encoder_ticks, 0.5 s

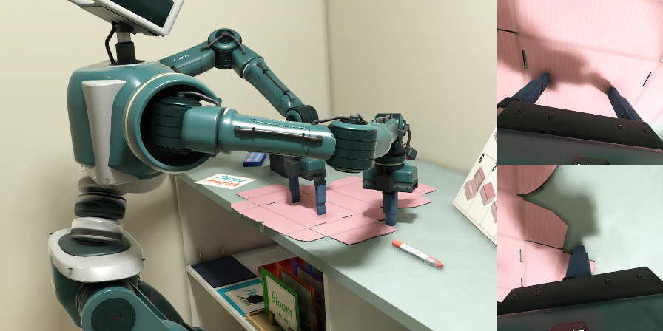R joints 78 36 -88 82 82 -84 10, 527 -193 812, -1 0 -100, 58 -81 -1, 0. L joints 107 8 -127 94 108 -56 77, 434 16 815, 1 0 -100, 3 -100 0, 110. Torso joints 331. Base. Camera -323 -1408 1338, 38 89 -25, 91 -41 -8
2938,2456,1052,2976,2976,1090,2165,0,3267,2135,604,3115,3271,1413,2924,110,331,0,0,2048

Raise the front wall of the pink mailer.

2933,2492,1053,3036,2972,1088,2188,0,3267,2133,603,3145,3255,1423,2925,110,331,0,0,2048
